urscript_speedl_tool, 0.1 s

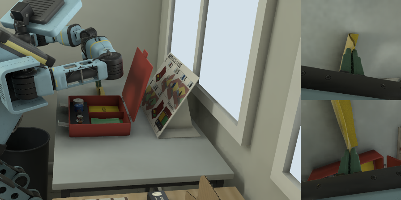R -215 600 1746, 21 98 4, 96 -21 19, 2. L -255 599 1942, 20 98 4, 96 -20 20, 2. Base. Camera 1533, 3 36 93, 100 -7 0

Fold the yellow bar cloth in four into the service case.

speedl(in_tool([0.003, -0.054, 0.024, -0.24, -0.01, 0.00]), a=5) # right
rq_move(255) # right
speedl(in_tool([-0.004, -0.054, 0.024, -0.26, -0.02, -0.01]), a=5) # left
rq_move(255) # left
set_base([0.000, 0.000, 0.00])
